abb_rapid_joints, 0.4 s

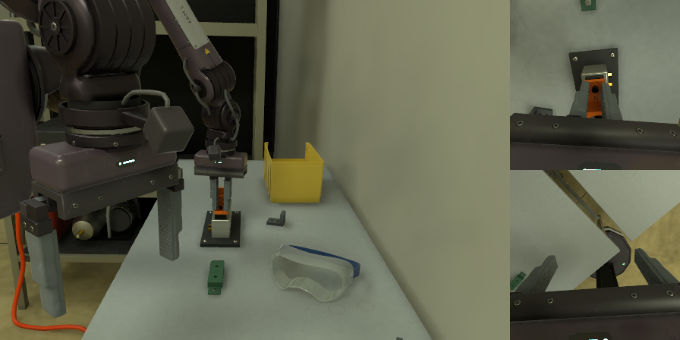R joints 142 -1 -123 94 -51 50 -172, 441 48 254, 0 0 -100, 0 -100 0, 110. L joints 14 147 -80 130 -20 18 -149, 124 529 89, 1 -1 -100, -88 -48 0, 16. Torso joints 704. Base. Camera 751 -150 460, -59 75 -30, 78 62 2
T_ROB_R: MoveAbsJ [142.2,-1.4,-123.3,94.3,-50.8,49.6,-172.4], vmax, fine, tool0;
T_ROB_R: g_MoveTo 110.0;
T_ROB_L: MoveAbsJ [14.2,146.6,-80.0,129.9,-20.0,18.4,-148.8], vmax, fine, tool0;
T_ROB_L: g_MoveTo 15.9;
Set_torso [704.0];
Set_base [0.0,0.0,0.0];

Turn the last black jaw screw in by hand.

T_ROB_L: MoveAbsJ [14.1,146.5,-80.0,129.8,-20.0,18.4,-148.8], vmax, fine, tool0;
T_ROB_L: g_MoveTo 12.9;
Set_base [-0.2,0.0,0.0];
